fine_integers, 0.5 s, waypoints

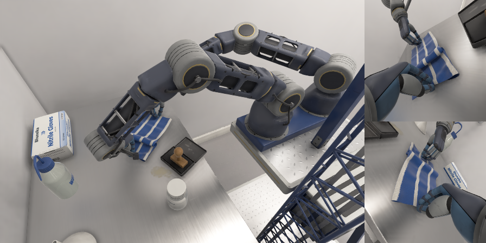R 495 479 13, 0 1 -100, -23 97 1, 0, tips 12 33 104, 17 46 105, 4 46 105, -10 42 102. L 344 644 13, 1 -1 -100, -86 51 -2, 4, tips 13 -31 105, 17 -48 106, 4 -47 105, -11 -48 102. Camera -163 643 646, 64 -28 -71, -42 -91 -2
49536,47882,1273,-3557,31197,180,30,1223,3329,10393,1726,4640,10459,379,4598,10452,-1025,4229,10200,34407,64416,1338,-15449,27254,-203,414,1265,-3074,10473,1742,-4759,10575,358,-4735,10537,-1078,-4837,10218

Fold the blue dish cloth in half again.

48809,46099,870,-2032,31319,75,124,1236,3315,10394,1735,4762,10507,377,4676,10514,-1022,4314,10190,33184,67858,769,-14121,28050,-145,530,1265,-3165,10406,1742,-4761,10474,326,-4947,10561,-1069,-4802,10194
